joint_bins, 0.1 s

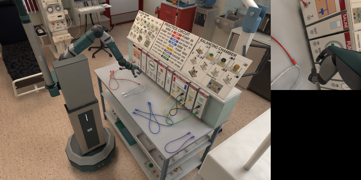R joints 104 48 108 -24 -41, -98 -592 970, -46 -20 -86, 31 -95 6, 15, tips 17 26 107, 17 68 108, 6 43 74. Torso joints 772. Base. Camera -1289 194 1978, 65 -41 -64, -53 -85 0

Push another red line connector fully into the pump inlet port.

127 137 123 122 116 39 128 128 128 128 128 128 128 128 128 128 128 128 128
